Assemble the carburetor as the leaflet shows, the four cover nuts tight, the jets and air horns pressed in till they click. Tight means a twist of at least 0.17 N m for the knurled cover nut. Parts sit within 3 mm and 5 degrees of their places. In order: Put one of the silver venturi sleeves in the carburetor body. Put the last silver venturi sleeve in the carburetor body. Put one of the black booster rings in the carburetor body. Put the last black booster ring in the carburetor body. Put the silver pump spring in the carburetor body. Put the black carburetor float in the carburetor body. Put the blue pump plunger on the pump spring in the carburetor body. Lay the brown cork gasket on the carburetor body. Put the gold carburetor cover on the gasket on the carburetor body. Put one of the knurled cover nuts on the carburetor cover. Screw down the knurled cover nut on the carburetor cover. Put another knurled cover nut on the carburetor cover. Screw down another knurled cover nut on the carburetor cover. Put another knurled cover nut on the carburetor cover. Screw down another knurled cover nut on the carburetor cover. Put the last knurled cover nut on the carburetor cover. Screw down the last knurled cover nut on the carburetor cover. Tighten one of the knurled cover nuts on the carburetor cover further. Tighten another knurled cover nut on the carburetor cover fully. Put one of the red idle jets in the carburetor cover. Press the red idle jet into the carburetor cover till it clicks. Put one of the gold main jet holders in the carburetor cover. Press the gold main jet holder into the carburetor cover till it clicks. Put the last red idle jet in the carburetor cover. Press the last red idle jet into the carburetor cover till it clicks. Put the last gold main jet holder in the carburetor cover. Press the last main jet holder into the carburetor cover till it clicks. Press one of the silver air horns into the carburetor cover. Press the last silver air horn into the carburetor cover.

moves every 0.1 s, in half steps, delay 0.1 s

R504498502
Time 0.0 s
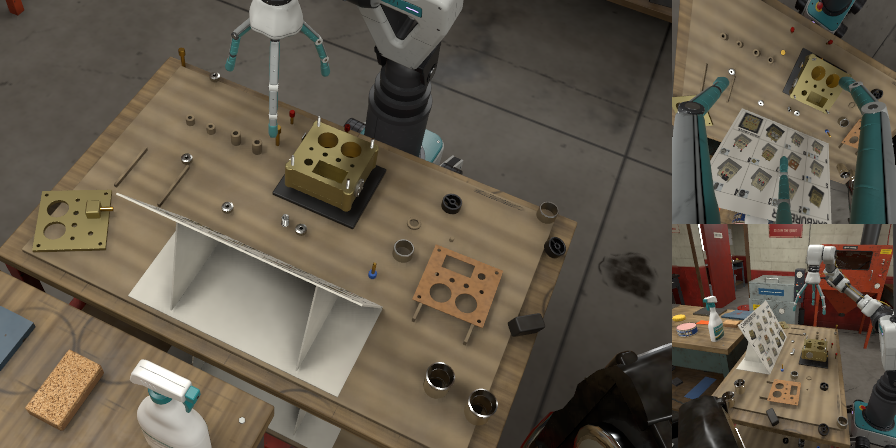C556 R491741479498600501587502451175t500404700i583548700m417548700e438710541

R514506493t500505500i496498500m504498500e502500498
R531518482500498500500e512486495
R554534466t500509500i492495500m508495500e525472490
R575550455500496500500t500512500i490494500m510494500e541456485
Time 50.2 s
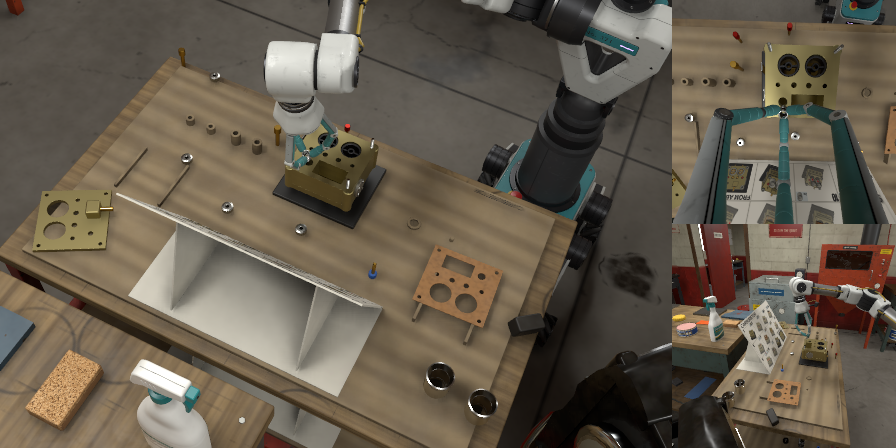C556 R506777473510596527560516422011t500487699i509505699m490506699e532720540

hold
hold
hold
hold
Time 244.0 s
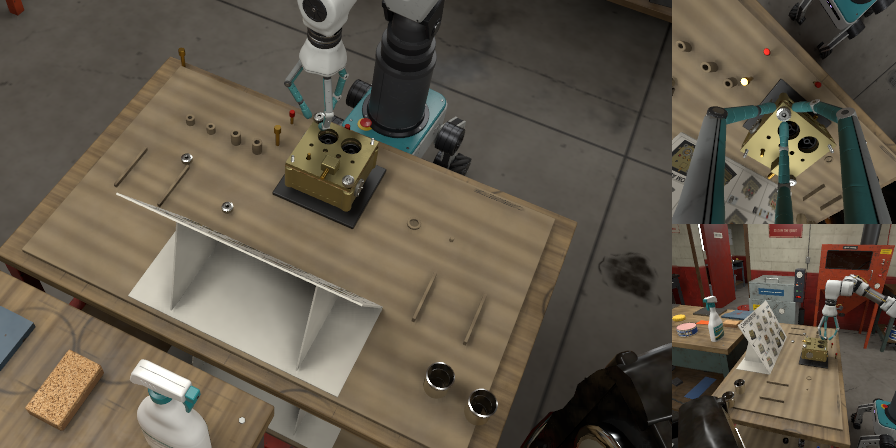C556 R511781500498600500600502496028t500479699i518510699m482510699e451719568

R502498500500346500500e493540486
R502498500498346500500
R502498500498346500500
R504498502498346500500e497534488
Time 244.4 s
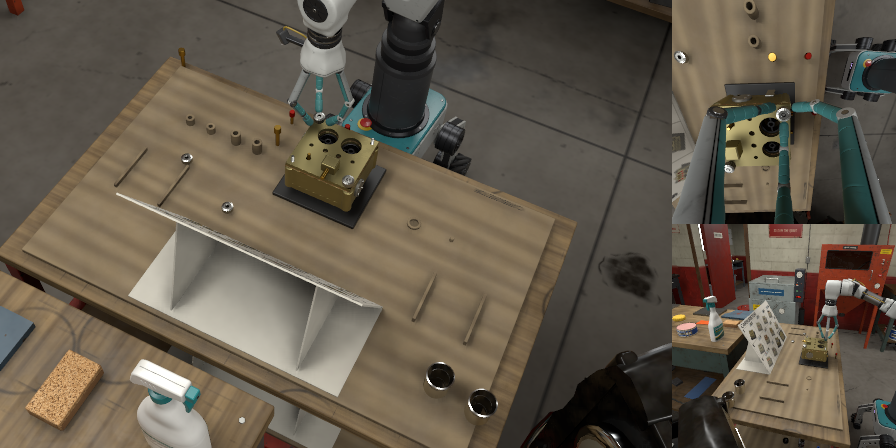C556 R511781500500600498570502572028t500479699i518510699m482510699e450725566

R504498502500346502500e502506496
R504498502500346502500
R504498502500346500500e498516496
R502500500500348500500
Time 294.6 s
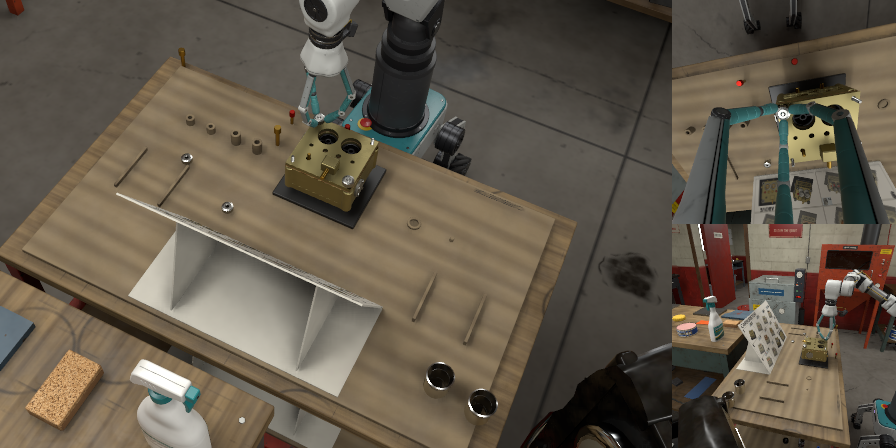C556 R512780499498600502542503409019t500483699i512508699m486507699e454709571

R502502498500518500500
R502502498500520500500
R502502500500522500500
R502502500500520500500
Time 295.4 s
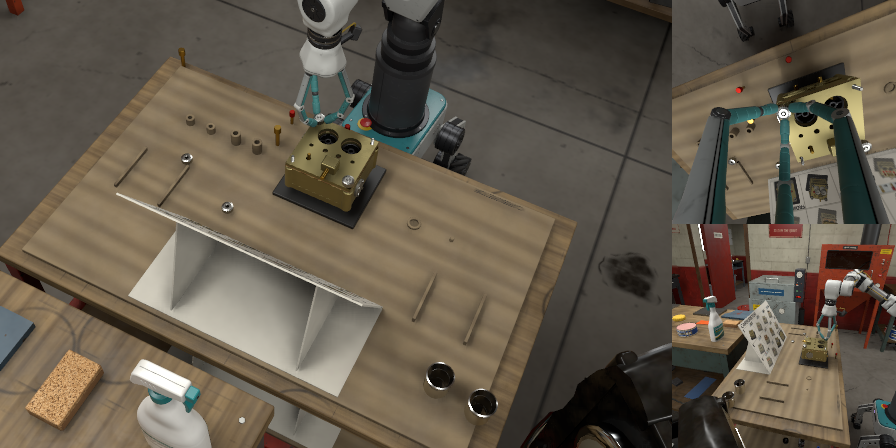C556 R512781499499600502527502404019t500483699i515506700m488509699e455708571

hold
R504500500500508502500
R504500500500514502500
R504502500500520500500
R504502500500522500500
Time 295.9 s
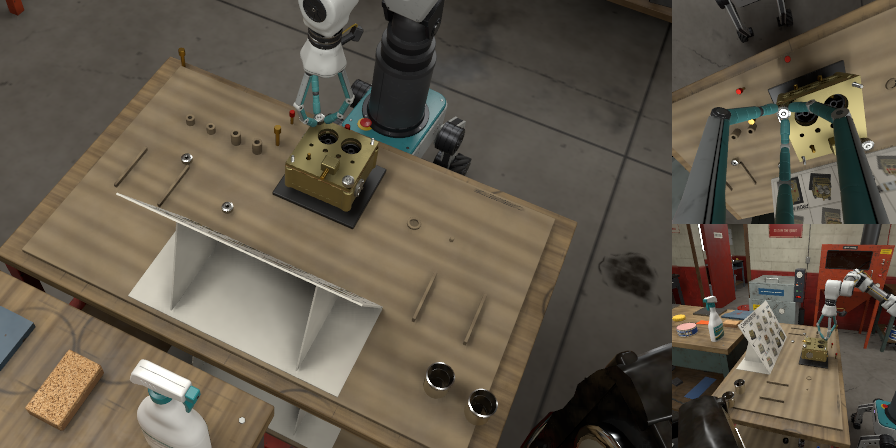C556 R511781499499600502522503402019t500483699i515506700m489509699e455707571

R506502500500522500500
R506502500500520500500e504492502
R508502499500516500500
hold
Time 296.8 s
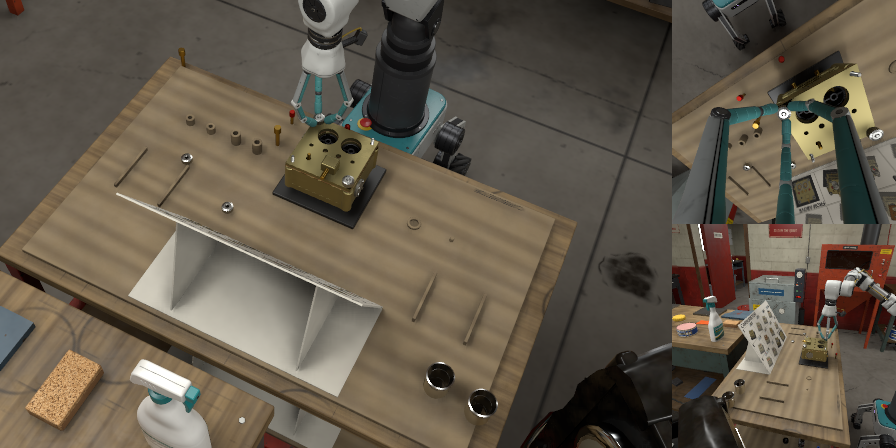C556 R511781499499600503509503400019t500483699i516504700m490511699e456705572

R510502497500506500500
R512502497498506500500
R512500497498506500500
R512500497500506500500
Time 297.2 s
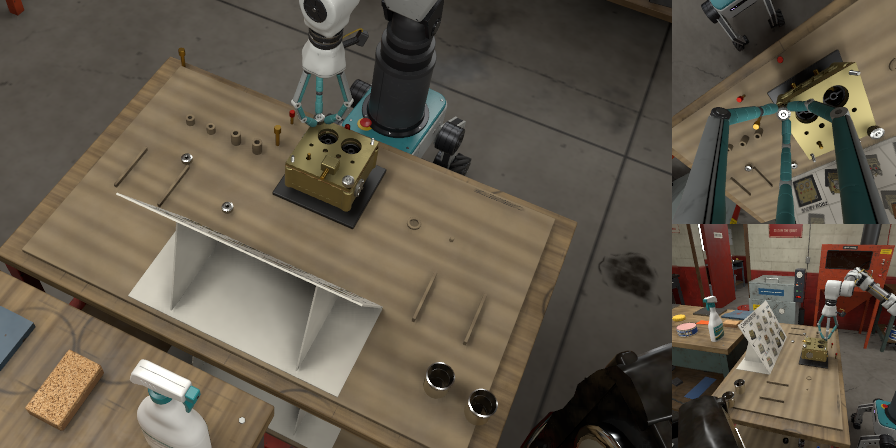C556 R512781499499600502506502400019t500483699i515503699m489511699e456705572

R512500497
hold
hold
hold
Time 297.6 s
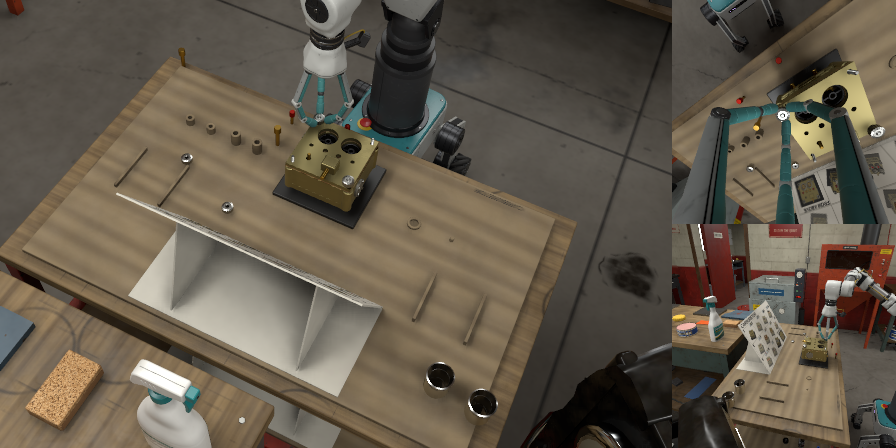C556 R512781498499600503505503400018t500483699i513502699m488511699e457705571

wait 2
R504498500500500500500
hold
R502498500
hold
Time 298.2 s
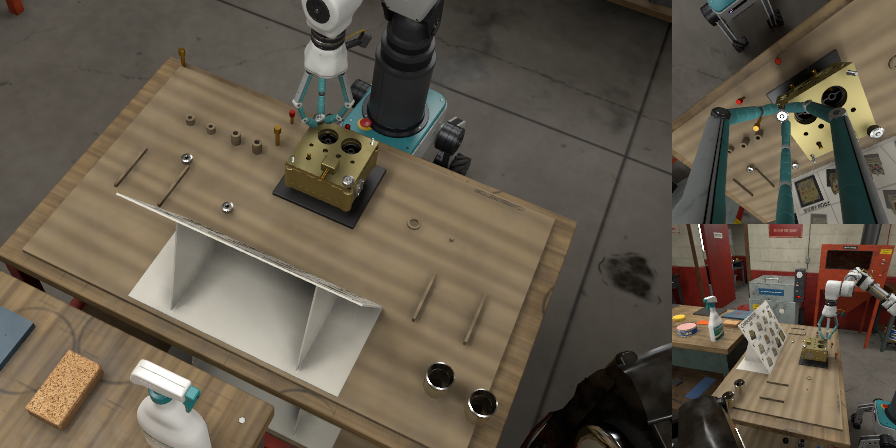C556 R512781498499600503505503400018t500483699i512502699m487512700e457705571

hold
R502498500
Rt500523492
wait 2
Rt500520493i478492490m523482489
Rt500508497i491500496m510490495
Rt500496500i505508500m496497499
Rt500492501i509511501m492500500
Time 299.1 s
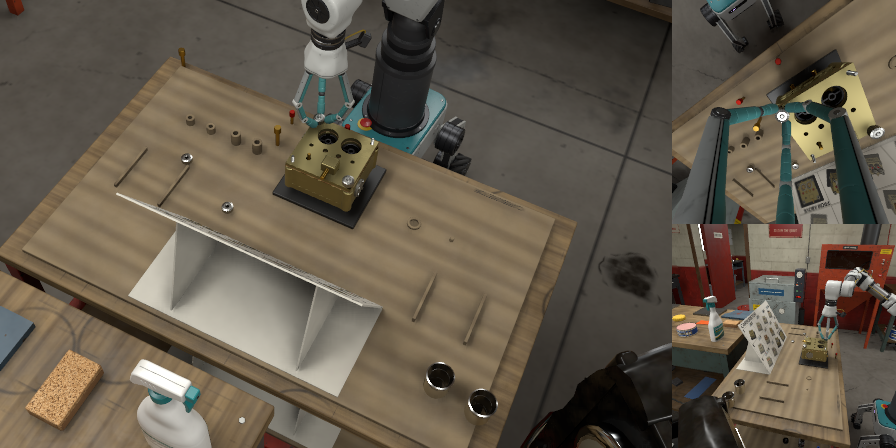C556 R512781499499600503504503400019t500483699i512502698m487513700e457705572

Ri510510502
Ri506504501
hold
hold
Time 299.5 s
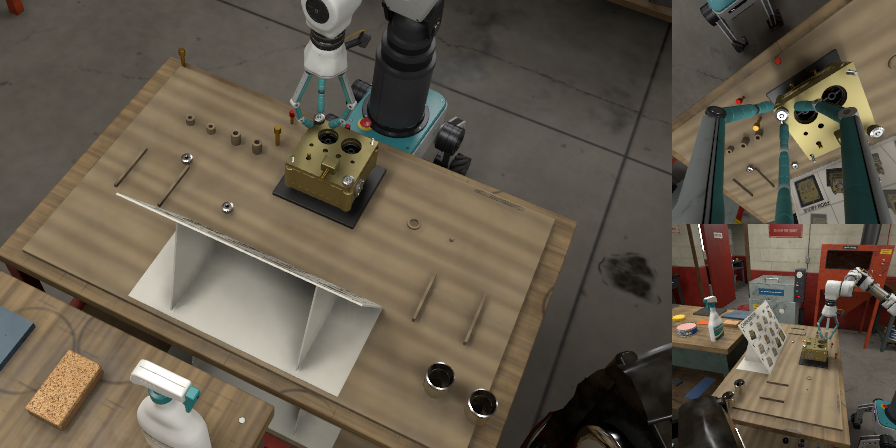C556 R512781498499600503505503400036t500475700i521513699m479512700e456705572

R502498500500484500500
R500500498498458500500
R496500498498434500500
R494500498500420500500e482532495
R494498498500430500500
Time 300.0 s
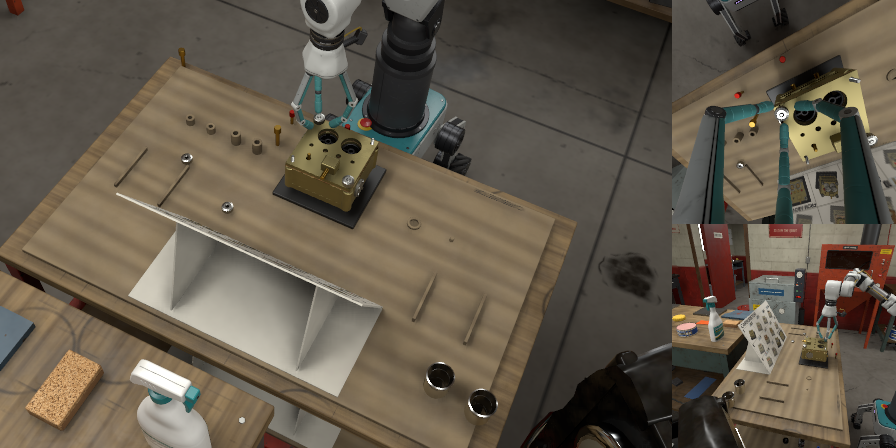C556 R512781498499600502527502404036t500475700i522513699m479512700e454708571

R498498500500454500500
hold
hold
hold
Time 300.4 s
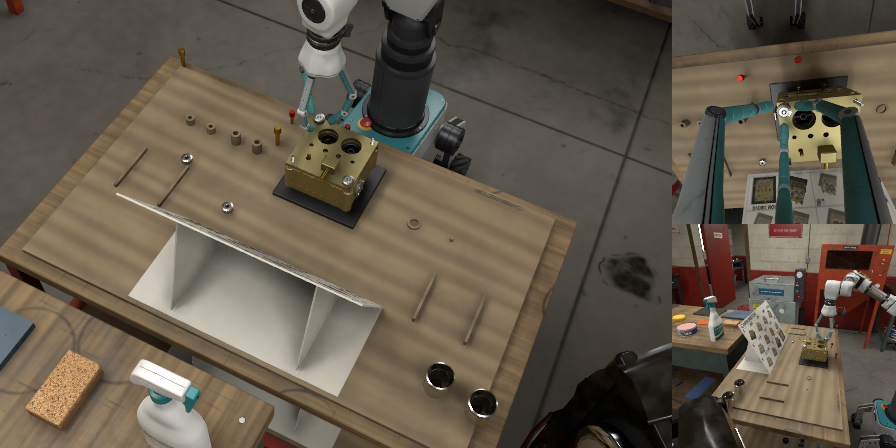C556 R511781498498600501550502414036t500475700i522513700m479512700e453710571

hold
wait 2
R502498502t500504500i498498500m503498500
Rt500509500i493496500m508495500
Rt500512500i490494500m510494500
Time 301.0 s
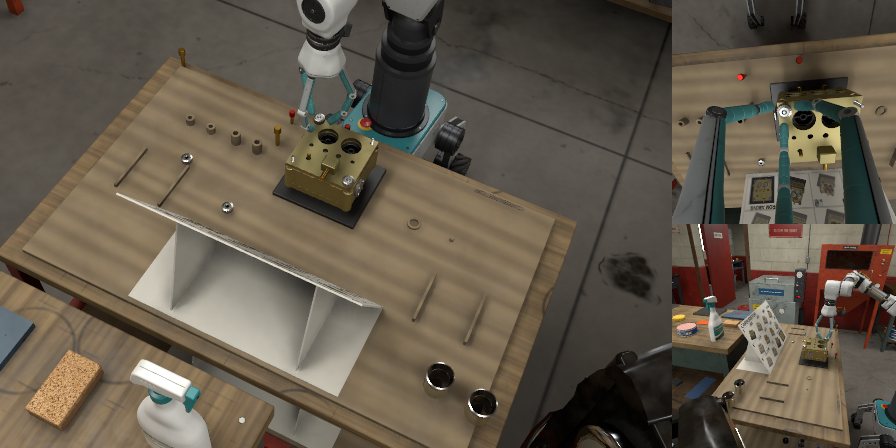C556 R511781498498600501551502414028t500480700i519511700m483510700e453710571

Rt500506500i496498500m505497500
Rt500505500i495497500m503498500
Rt500506498i492496498m506496498
Rt500517494i481489493m517490493
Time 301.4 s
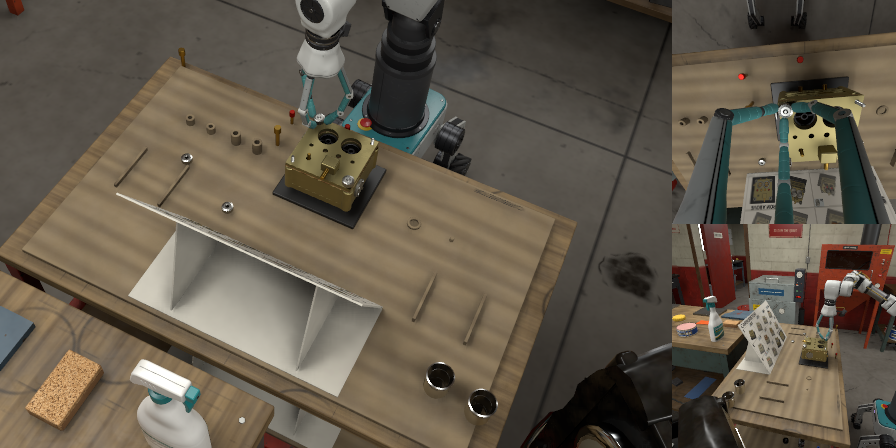C556 R511781498498600501551502414018t500484701i516510701m490506699e453710571

Rt500525490i471483487m525486488
Rt500522492i475484489m522488490
R506498500500506500500t500520493i477485490m520488491
R506498502500512500500m519489491
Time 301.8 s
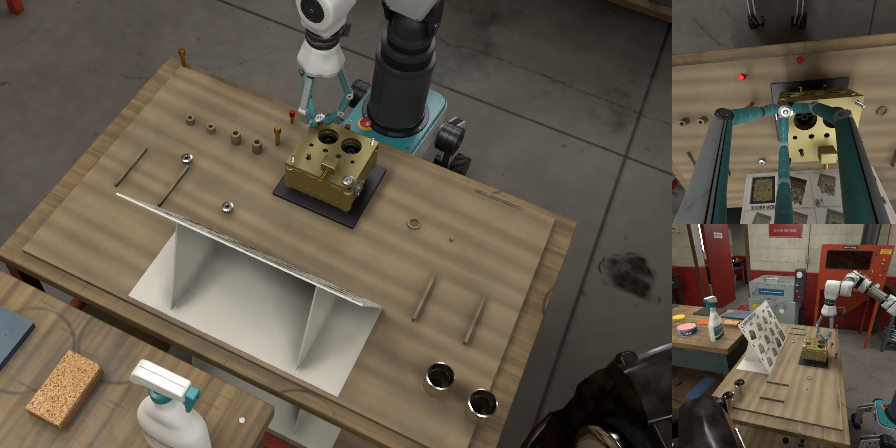C556 R511781499498600501550502414017t500485700i516511700m490505699e453710571

R506498502500518500500i478485491
R508498501500518500500t500519493
R508498501500520500500m518489492
R510498501500520500500
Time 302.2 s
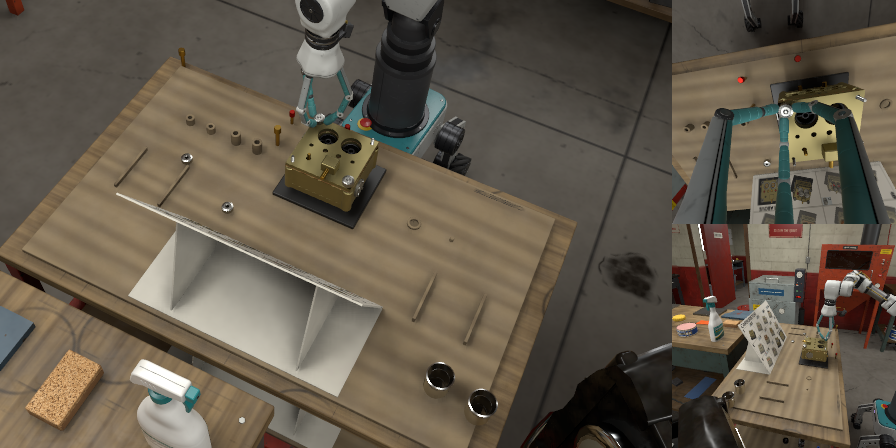C556 R510781498498600502542502409017t500485700i517510700m491506699e453709571

R510498501500520500500t500520492i476485490m519489491
R510498501500518500500t500521492i475485489m520488490
R508498503500514500500t500516494i480488491m516492493
Rt500522492i475485489m521487490
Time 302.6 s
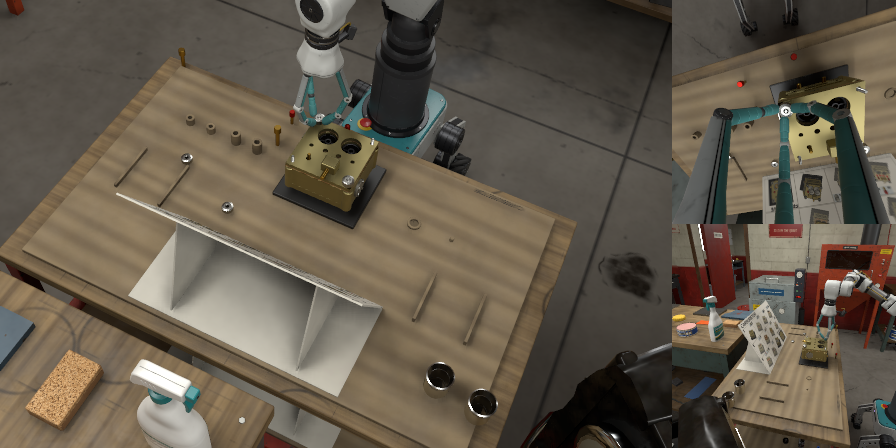C556 R510781499498600502533502406014t500486699i515509700m493505698e454709571

R512498501t500527489i467481484m527484486
Rt500528489
Ri466480484
Rt500529489i468478484m529483485
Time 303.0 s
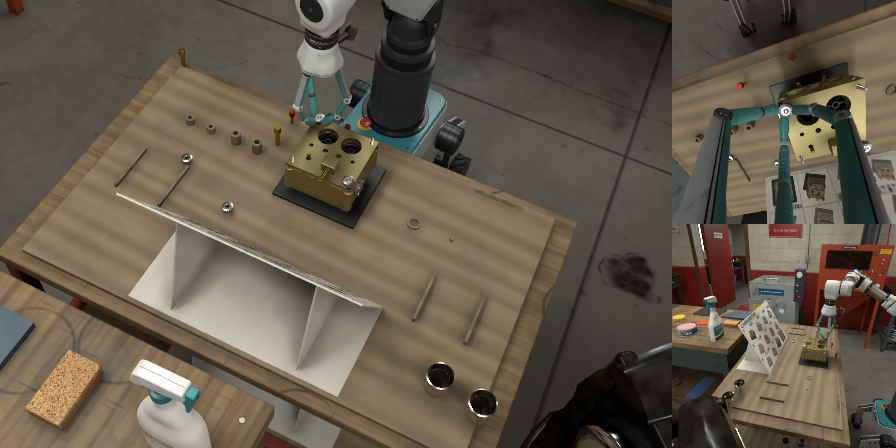C556 R510781498498600502531502405013t500486699i511513699m493505698e454709571

Rt500528489i471477485m527484486
R512498501500504500500t500527489m527484486
R512498501500510500500t500527490i473477486m526485487
R512498501500514500500m525485487e502496502
R512498501500516498500t500526490i484479489e502492504
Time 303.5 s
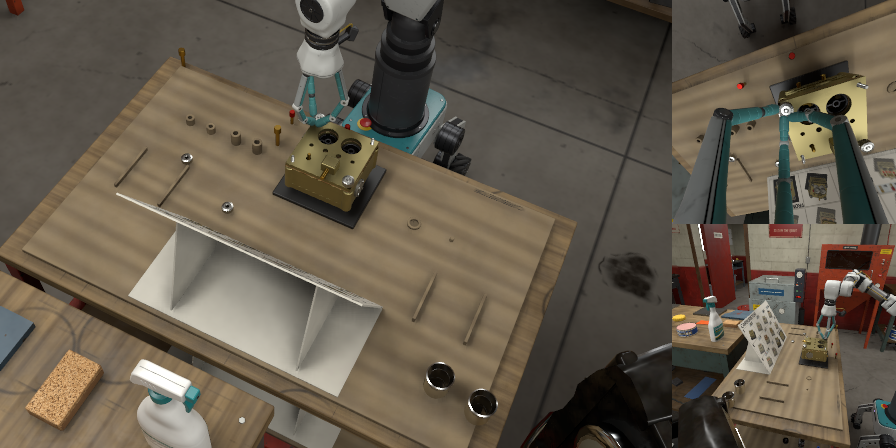C556 R510781498498600502528502404009t500486699i498511695m492500697e454708571

R512498501500516498500t500523492i491483493m523491490e502492504
R514498501500516498500t500520493i494485495m519493492e502494502
R514498501500516500500t500518494i496486496m517495493
R514498501500514500500t500516495i498487498m515496495
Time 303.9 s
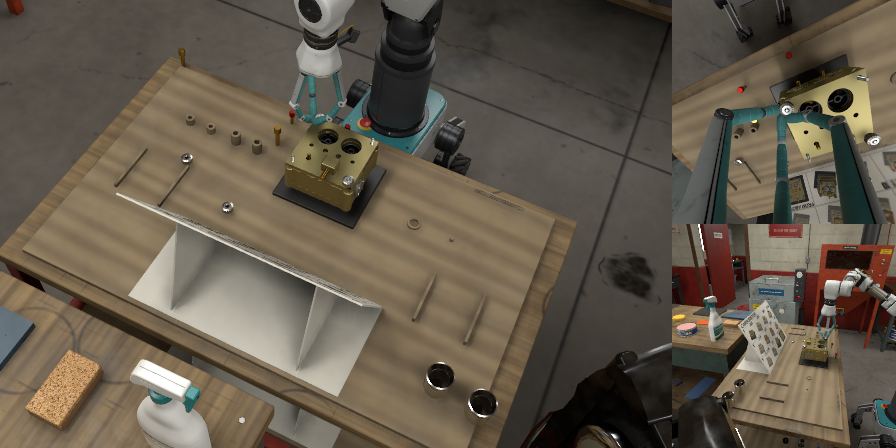C556 R509781498498600502519502402008t500487699i498510695m493499697e455706572

R514498501500510500500t500515495i499488498m513497495
R514498501500506498500t500514496i500489499m512498496
Rt500512496i502490499m510499497
Rt500511497i503490500m509500498
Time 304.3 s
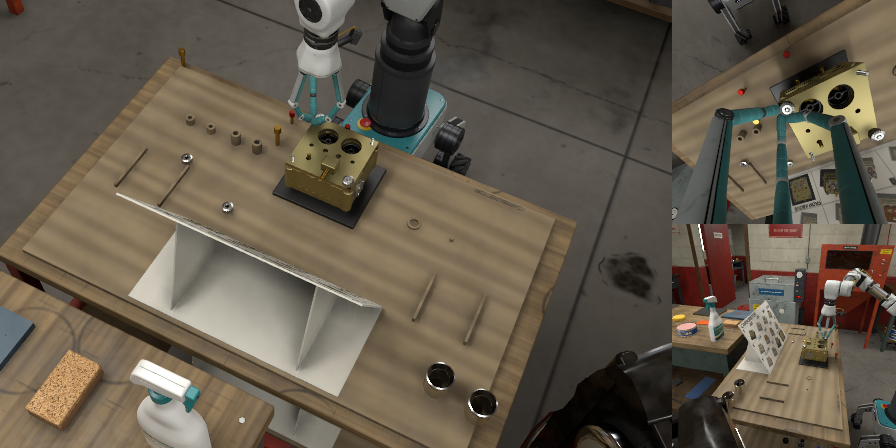C556 R509781499498600502515502401007t500487699i498511696m493499697e455706572

Rt500510497i504491500m507501498
Rt500509498i506492501
R504498500500500500500t500508498i507492501m505502499
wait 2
Ri506492501
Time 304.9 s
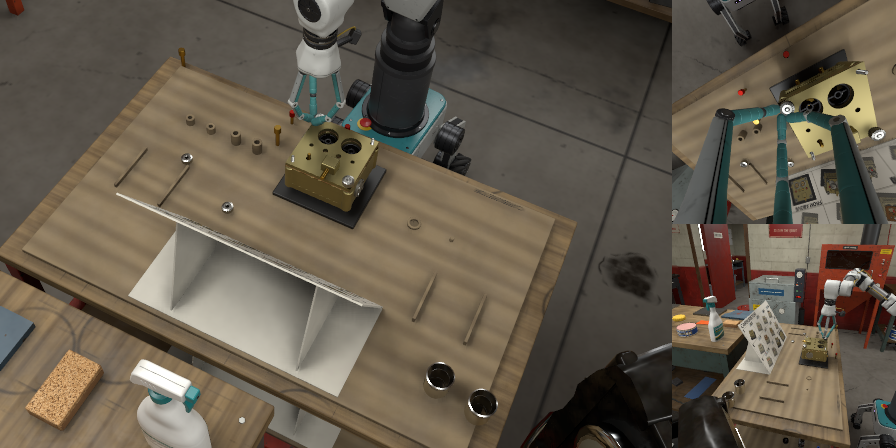C556 R509781498498600502514503401007t500487700i499511696m494499697e455706572

R502498502500500500500t500509497
hold
hold
Rt500508498
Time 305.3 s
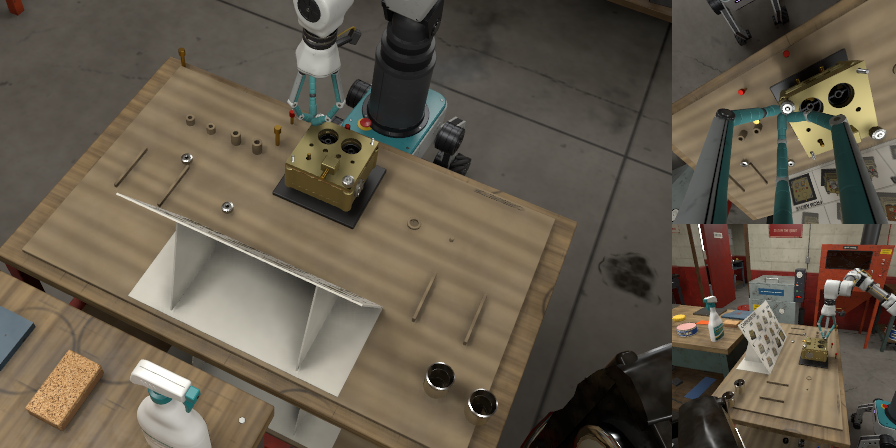C556 R509781499498600502514503401006t500488699i500511696m495499697e455706573

R502498502
hold
Rm504501499
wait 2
Rt500506498i502495500m502501499
Rt500498499i508499502m495505501
Rt500489500i515503503m487509502
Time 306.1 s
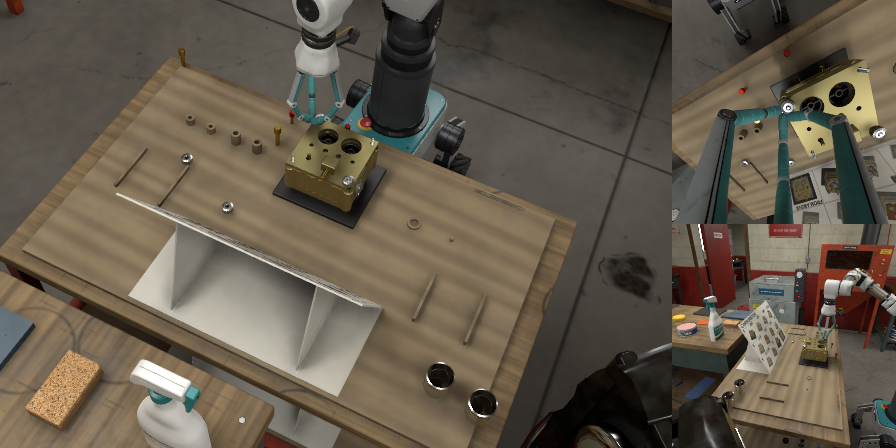C556 R508781499498600502514502401005t500490699i501511696m495502697e454706573

Rt500486501i518505503m484510502
Ri519504503
Rt500496500i515501502
Ri511497501m499501500
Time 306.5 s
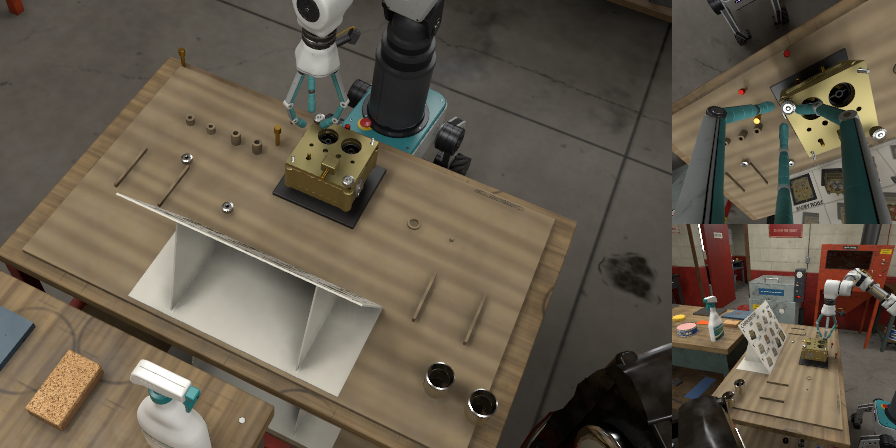C556 R509781499498600502514503401037t500476700i521516700m479512699e454706573

R502498500i503496500
R508498499500502500500i497497499
R518500501500508500500
R524500500500510500500
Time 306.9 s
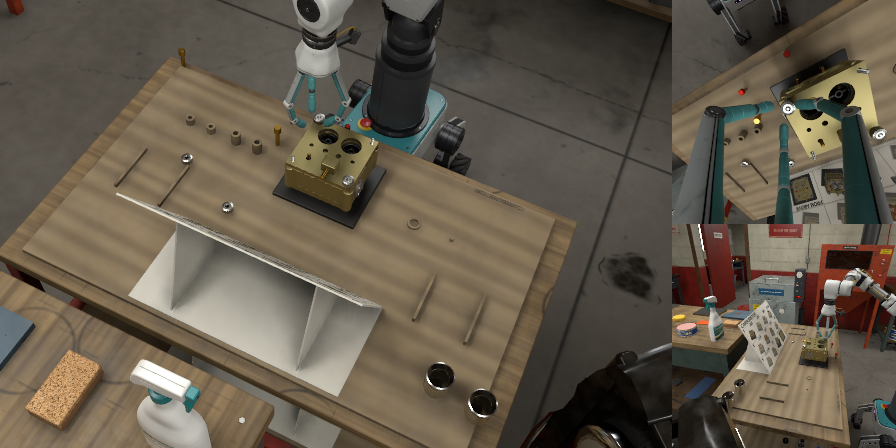C556 R509781499499600502513503401036t500476699i522512699m479512699e455706573

R520500501i499500500
hold
hold
hold
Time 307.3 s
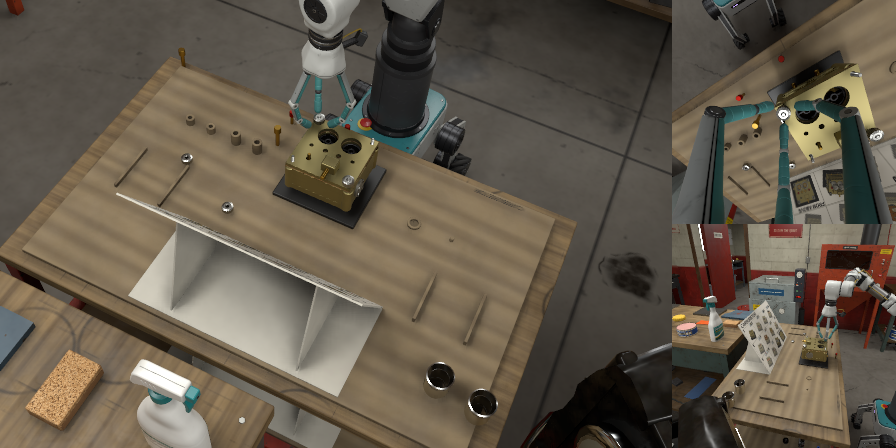C556 R512781499499600502510503401036t500476699i522512699m479512699e456706572

R508498501
R510498499t500503500i498499500m502499500
R510498499t500508500i493496500m507496500
Rt500512500i490494500m510494500
Rt500501500i499499500m501499500
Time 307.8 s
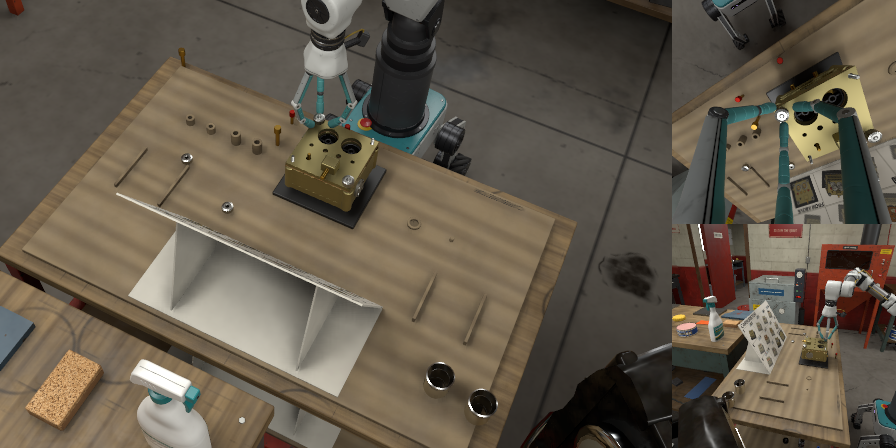C556 R512781498499600503510503401022t500482700i515509699m484509700e456706571

Rt500503498i497498498m505497498
Rt500508496i493496496m510494495
R504498502500498500500t500511496i489494496m513492495
R504496502500484500500
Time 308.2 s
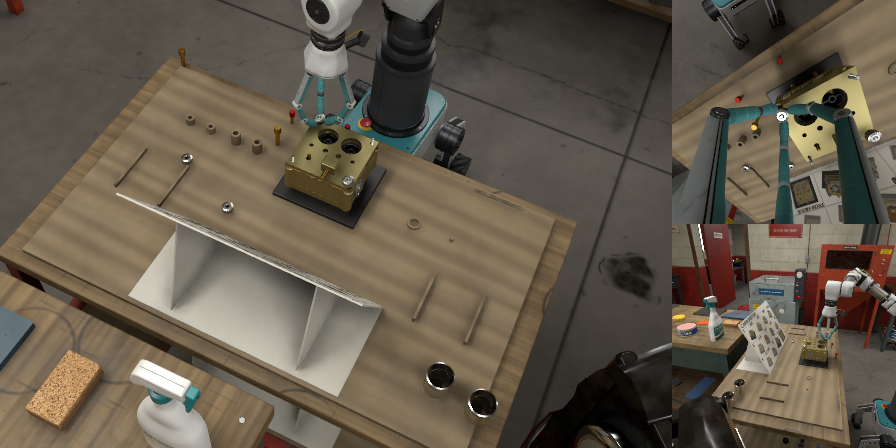C556 R513781499499600503510503401018t500483699i510506697m485509699e456706571

R504496500500468500500i493496498m513492495
R502496500500456500500
R502496500498450500500t500511497e490520495
R502496498498448500500
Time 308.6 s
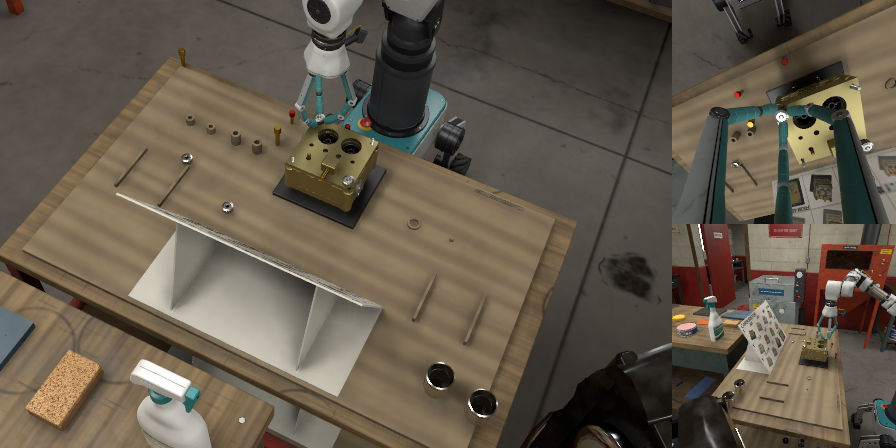C556 R513781499498600502529503404018t500482699i509506697m483508699e455708571

R502498498500450500500
R502498498500462500500
hold
hold
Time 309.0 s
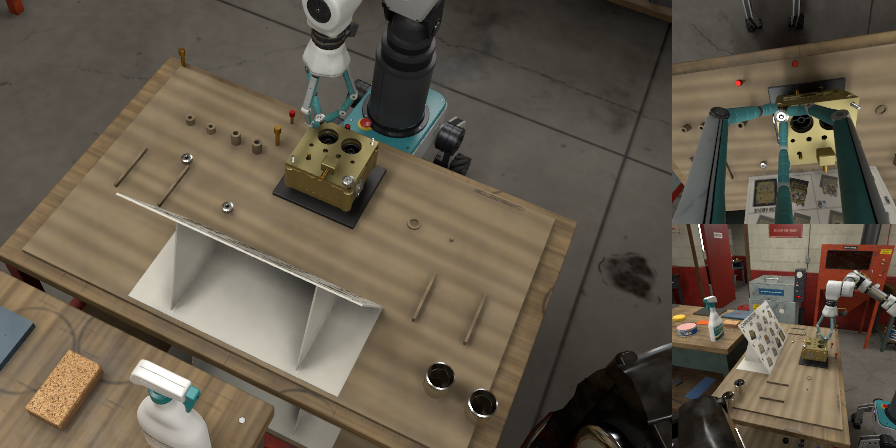C556 R513781499498600502549503413018t500482699i509506697m484508699e454710570

hold
Rt500509497i494497498
Rm513491497
Rm509490497
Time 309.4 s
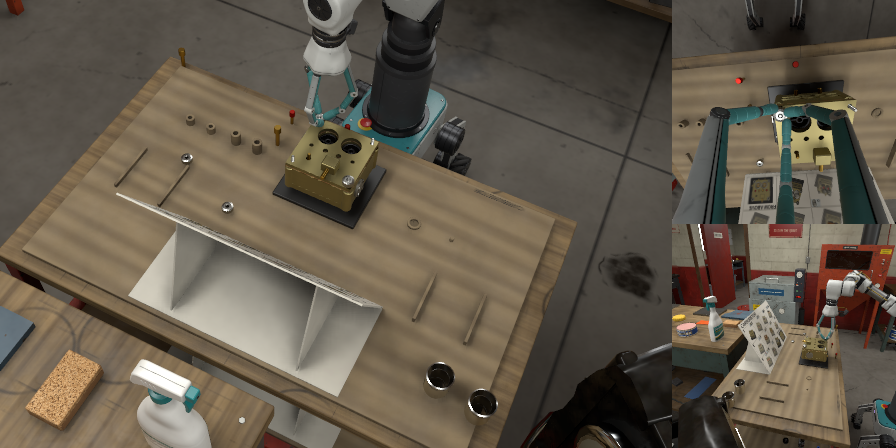C556 R513779499498600501550502414008t500487697i506503696m492510697e454710570

hold
R502500498t500508499
hold
Rm506490497
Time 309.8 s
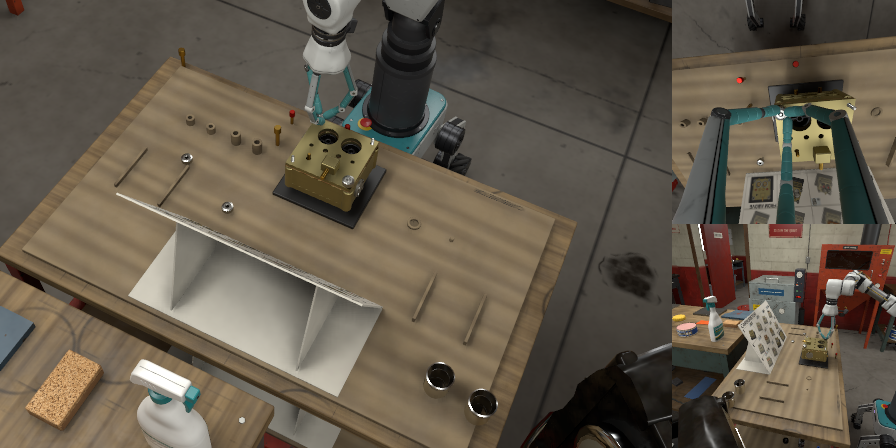C556 R513779499498600502550503414009t500487698i506503696m494510697e455710570

hold
R502498500500500500500
hold
hold
hold
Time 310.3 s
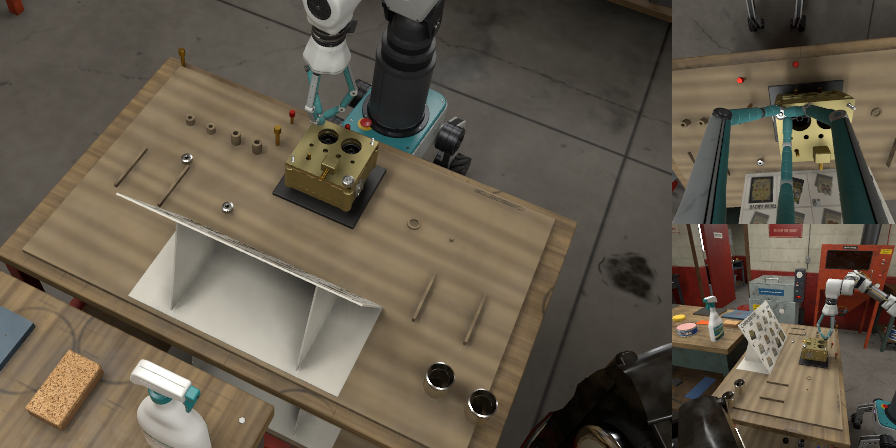C556 R513779499498600502550503414007t500487698i504502695m494510698e455710570

R502498502500500500500
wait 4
Rt500507498i501500501m505491497
Rt500501499i507504502m499495499
Rt500493501i514508504m490500501
